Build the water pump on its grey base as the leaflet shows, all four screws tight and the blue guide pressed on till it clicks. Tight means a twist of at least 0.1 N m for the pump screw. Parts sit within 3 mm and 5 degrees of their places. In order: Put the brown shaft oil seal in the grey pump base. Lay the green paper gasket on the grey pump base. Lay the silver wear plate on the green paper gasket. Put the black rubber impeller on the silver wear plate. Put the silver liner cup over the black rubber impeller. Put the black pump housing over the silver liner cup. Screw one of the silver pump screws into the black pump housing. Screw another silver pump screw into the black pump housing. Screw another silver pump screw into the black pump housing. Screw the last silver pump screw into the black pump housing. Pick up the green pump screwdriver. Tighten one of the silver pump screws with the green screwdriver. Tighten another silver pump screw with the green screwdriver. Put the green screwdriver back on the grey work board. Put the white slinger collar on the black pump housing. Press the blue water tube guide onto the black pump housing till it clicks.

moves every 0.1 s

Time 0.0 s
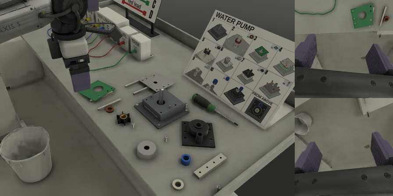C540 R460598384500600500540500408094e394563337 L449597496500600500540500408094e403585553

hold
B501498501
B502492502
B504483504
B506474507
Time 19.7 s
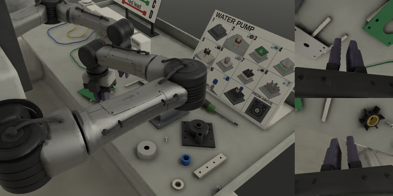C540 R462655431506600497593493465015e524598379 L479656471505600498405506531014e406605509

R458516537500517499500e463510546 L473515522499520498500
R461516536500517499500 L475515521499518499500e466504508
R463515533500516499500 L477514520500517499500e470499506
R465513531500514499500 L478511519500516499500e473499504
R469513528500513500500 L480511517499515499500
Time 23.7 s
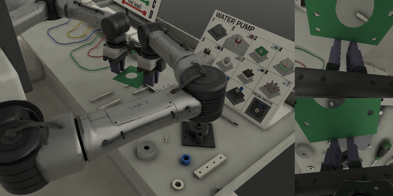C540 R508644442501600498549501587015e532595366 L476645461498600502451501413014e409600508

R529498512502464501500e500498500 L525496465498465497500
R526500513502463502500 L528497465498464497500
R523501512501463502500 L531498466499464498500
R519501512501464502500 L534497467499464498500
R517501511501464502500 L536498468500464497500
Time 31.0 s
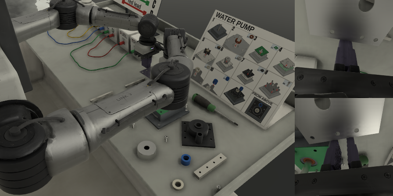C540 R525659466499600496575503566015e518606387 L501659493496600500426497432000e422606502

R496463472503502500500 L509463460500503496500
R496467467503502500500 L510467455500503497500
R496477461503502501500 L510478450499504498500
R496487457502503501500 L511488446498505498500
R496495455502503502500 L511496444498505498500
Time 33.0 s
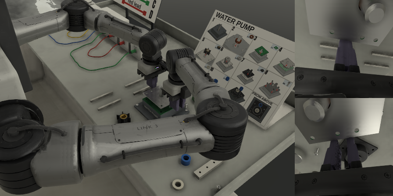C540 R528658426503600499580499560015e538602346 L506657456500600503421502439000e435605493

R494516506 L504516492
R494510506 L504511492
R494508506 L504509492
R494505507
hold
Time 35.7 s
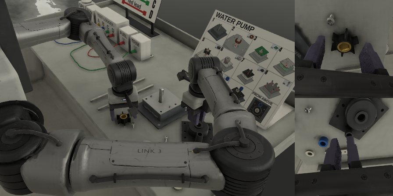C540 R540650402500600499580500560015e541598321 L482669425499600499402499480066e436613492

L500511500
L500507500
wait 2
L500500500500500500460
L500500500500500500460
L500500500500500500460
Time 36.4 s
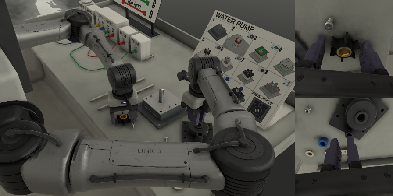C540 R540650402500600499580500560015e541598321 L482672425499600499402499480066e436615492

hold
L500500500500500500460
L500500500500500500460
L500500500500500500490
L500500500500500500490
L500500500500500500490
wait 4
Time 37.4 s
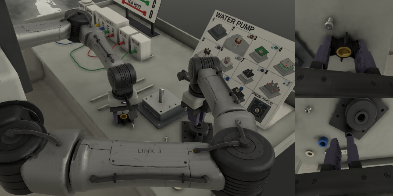C540 R540650402500600499580500560015e541598321 L482672425499600499402499480045e436615492

L503486502500495500500
L508470504500490500500
L512454506500486500500
L516447507500481500500e504468500
L523448509500472500500
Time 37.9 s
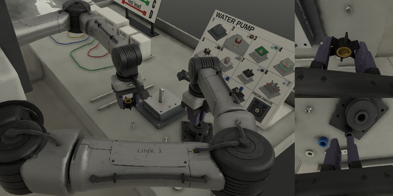C540 R540650402500600499580500560015e541598321 L487652427500600499410499457045e437605492

L531456513500462500500
L537473516500454501500
L540488517500449501500
L541498518500447500500e514495487
L540501517501449500500
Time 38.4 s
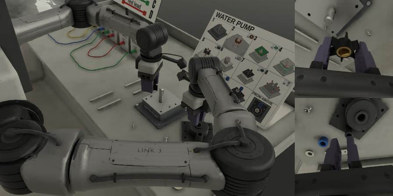C540 R540650402500600499580500560015e541598321 L507643436499600499474498404045e442598488

L533502515501458500500
L525503510500469500500
L513503506500483499500
hold
hold
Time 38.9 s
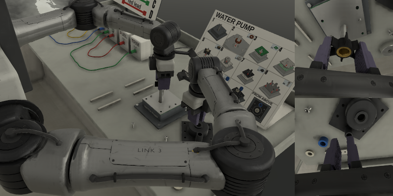C540 R540650402500600499580500560015e541598321 L515643440500600499512499401045e446598483

hold
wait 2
L500504499
L499508498501500500500
L499511498
L499513499
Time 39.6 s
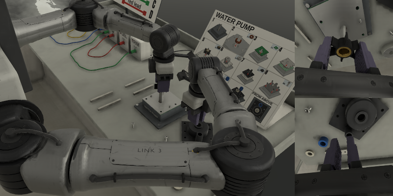C540 R540650402500600499580500560015e541598321 L515646439500600500511500401045e446600483

L500519500
L500525500
L500526500
L500523500
L500518500
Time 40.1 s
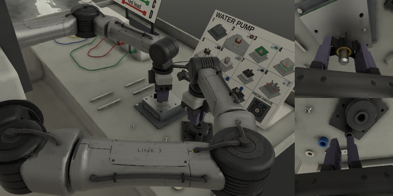C540 R540650402500600499580500560015e541598321 L515658439500600499511499401045e446606483

L500512500e501502499
L500506500e500499500
hold
hold
hold
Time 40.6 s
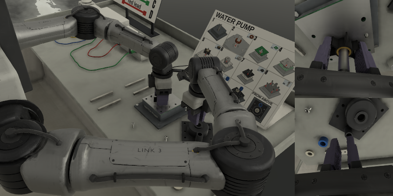C540 R540650402500600499580500560015e541598321 L515661439500600499511499401045e446607483

R485505495500500500540 L500501500500500500515
R469509489500500500540
R453514484500500500540
R445516482500500500540 L500498500
R441517481500500500540e500507494 L500486500
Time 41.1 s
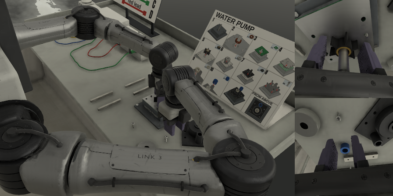C540 R520656395501600500580500560033e540600317 L515660439500600499511499401060e446607483

R443516481500500500540e500506500 L500473501
R453513485500500500538 L498465503
R465510489 L494464507
R481505494 L482473521
R493502498 L471485536
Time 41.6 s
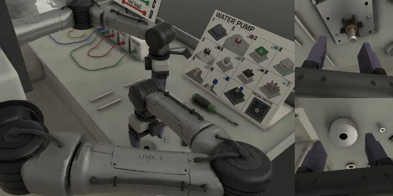C540 R502661389501600500580499560076e540604318 L510645445500600500511500401060e443599487

L463496544e460494534
L462499545e456496533
L463502544501500501500
L465503542
L472504534
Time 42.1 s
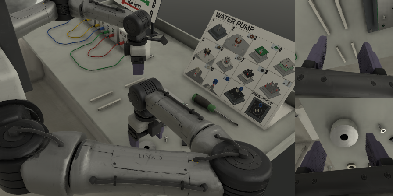C540 R502661389501600500580500560076e540604318 L491645467500600500511500401060e421599503

L480502525
L489501513
hold
hold
hold
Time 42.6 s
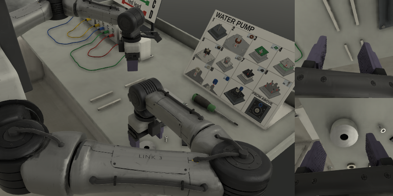C540 R502661389501600500580500560076e540604318 L488645472500600500511500401060e414599506

R501510499500500501500
R501520498
R501522498
R500516499501499500500
R500513500
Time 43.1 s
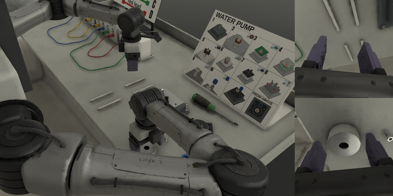C540 R502669389500600500579500561076e540608317 L488645472499600500511500401060e414599506

R500513500
R500508500
R500503500
hold
R500500500500500500460
R500500500500500500460
R500500500500500500460
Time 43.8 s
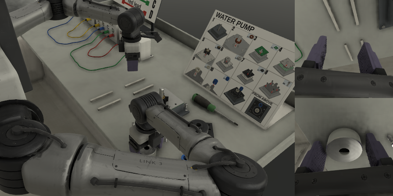C540 R502672389500600500579500561076e540610317 L488645472499600500511500401060e414599506

hold
R500500500500500500460
R500500500500500500460
R500500500500500500490
R500500500500500500490
R500500500500500500490
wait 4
R501483504
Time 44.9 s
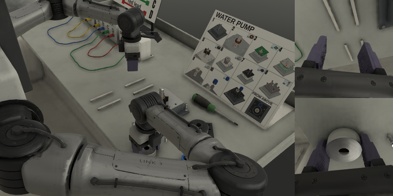C540 R502672389500600500579500561059e540610317 L488645472499600500511500401060e414599506

R503465509
R505448515e503468510
R506443520
R508447533
R511460545
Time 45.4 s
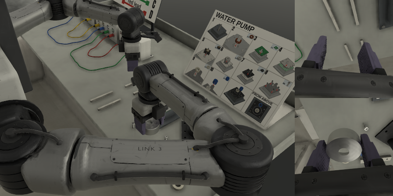C540 R505648398500600500579500561059e541597324 L488645472499600500511500401060e414599506

R514478557 L500500501
R515492563
R516500566
R516501564e488500553
R513502552e488501543
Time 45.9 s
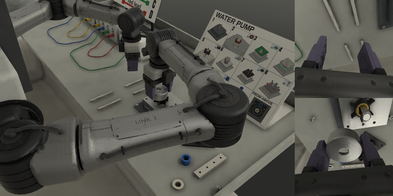C540 R512643429499600500579501561059e537594351 L488645472499600500511501401060e414599506

R510503539e489500533
R505503521
hold
R501500500
hold
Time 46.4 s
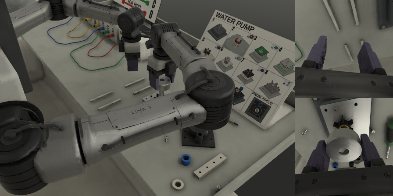C540 R515643439500600500579500561059e534594360 L488645472499600500511500401060e414600506

hold
hold
R500505499500501500500
R500510499
R500512500
R500512500
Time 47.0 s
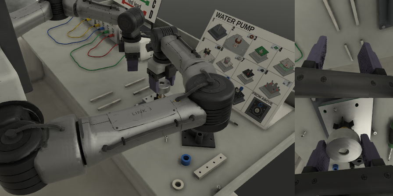C540 R515647439500600500580500560059e534596360 L488646472499600500511500401060e414600506

R500518500
R500525500
R500527500
R500523500
R500518500
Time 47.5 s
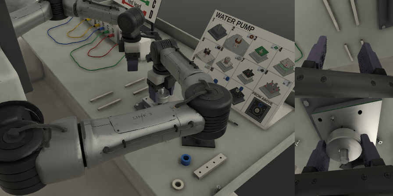C540 R515658439500600500580500560059e534603360 L488646472499600500511500401060e414600506

R500512500
R500506500
hold
R500501500
hold
R500500500
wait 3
R500500500500500500514
hold
hold
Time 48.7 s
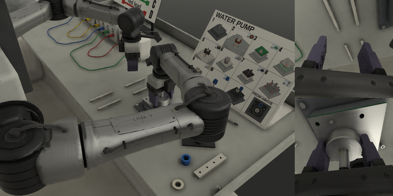C540 R515661439500600500580500560059e534605360 L488646472499600500511500401060e414600506

hold
hold
hold
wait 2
R500499500
R500488500
